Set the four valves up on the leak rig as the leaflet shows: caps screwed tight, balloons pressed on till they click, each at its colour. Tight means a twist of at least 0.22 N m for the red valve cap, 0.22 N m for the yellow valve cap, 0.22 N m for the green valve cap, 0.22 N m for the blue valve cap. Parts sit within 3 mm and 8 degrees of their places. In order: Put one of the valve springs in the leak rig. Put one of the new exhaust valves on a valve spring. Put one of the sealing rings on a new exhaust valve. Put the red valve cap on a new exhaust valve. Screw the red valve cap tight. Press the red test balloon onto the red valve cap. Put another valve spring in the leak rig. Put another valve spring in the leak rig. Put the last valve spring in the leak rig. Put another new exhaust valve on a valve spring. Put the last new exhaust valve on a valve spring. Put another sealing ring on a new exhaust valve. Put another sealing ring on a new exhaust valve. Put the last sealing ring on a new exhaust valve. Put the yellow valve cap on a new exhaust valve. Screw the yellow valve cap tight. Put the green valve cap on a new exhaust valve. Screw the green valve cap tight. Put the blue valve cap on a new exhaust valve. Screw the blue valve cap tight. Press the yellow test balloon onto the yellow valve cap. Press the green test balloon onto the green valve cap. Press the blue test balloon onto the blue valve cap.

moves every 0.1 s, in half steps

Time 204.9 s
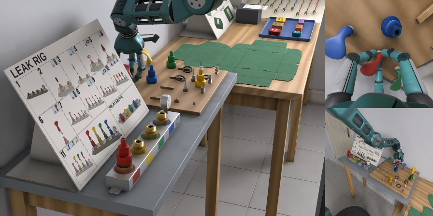C525 R476644618500600500489500401014t500486652i513508652m485509653e529567569

R500492500t500507497i492496496m510494495
R500484500t500513493i485492491m517490490
R502474501t500518489i478488485m524486484
R503470499i478488485
R500472500t500517490i479488486m524486484
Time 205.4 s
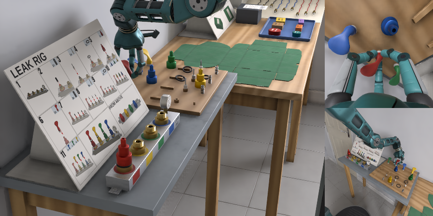C525 R476639618500600500489500401012t500488651i512507651m485509652e530569568

R500482500
R500492500i479489487
R500498500
hold
hold
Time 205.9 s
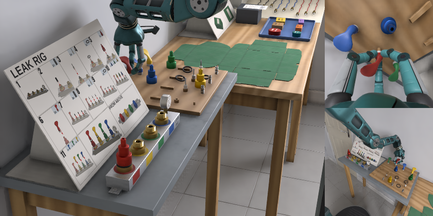C525 R476637618500600500489500401012t500488651i512507651m485509652e531569568

R500494500
R500480500e500482500
R500464500e500462500
R500452500e497450501
R501454498i479489487m524485484e500452500
